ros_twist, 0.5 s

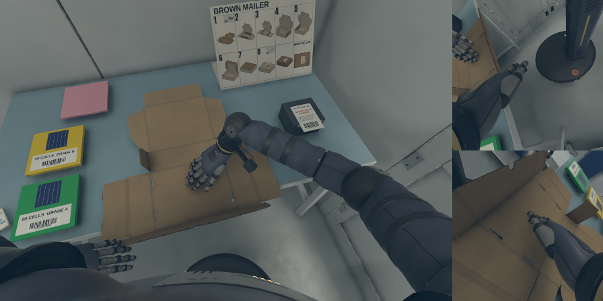R 428 62 814, 13 -19 -97, -48 85 -23, 28, tips 56 104 74, 27 141 100, 4 153 102, -18 145 97, -40 122 85. L 101 357 830, -12 26 -96, -40 87 29, 30, tips 56 -104 74, 26 -143 97, 5 -153 102, -19 -144 98, -40 -123 85. Base. Head 7 58. Camera 116 8 1475, 52 6 -85, 12 -99 0

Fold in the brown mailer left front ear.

right_twist: {linear: {x: 0.000, y: 0.000, z: 0.000}, angular: {x: 0.00, y: 0.00, z: 0.00}}
right_gripper: {position: 0.013}
right_thumb: {thumb_x: 0.000, thumb_y: 0.000, thumb_z: 0.000}
right_index: {index_x: 0.000, index_y: 0.000, index_z: 0.000}
right_middle: {middle_x: 0.000, middle_y: 0.000, middle_z: 0.000}
right_ring: {ring_x: 0.000, ring_y: 0.000, ring_z: 0.000}
right_little: {little_x: 0.000, little_y: 0.000, little_z: 0.000}
left_twist: {linear: {x: 0.001, y: 0.001, z: -0.002}, angular: {x: 0.00, y: 0.00, z: -0.01}}
left_gripper: {position: 0.030}
left_thumb: {thumb_x: 0.000, thumb_y: 0.000, thumb_z: 0.000}
left_index: {index_x: 0.000, index_y: 0.000, index_z: 0.000}
left_middle: {middle_x: 0.000, middle_y: 0.000, middle_z: 0.000}
left_ring: {ring_x: 0.003, ring_y: -0.002, ring_z: -0.001}
left_little: {little_x: -0.001, little_y: 0.000, little_z: 0.002}
cmd_vel: {linear: {x: 0.000, y: 0.000}, angular: {z: 0.000}}
head: {pan: 0.00, tilt: 0.00}
